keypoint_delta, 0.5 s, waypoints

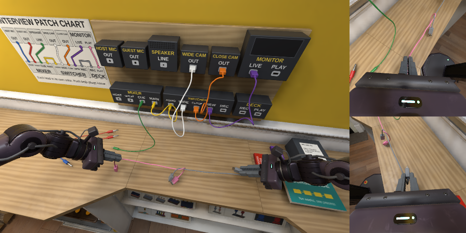R 268 561 274, -67 67 32, 44 0 90, 11. L -226 531 314, 62 75 23, 35 0 -94, 2. Base. Head -2 44. Camera 658, 0 70 72, 100 0 0

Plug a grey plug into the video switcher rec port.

R501501501504499508494499489 L499500500497499505500499496
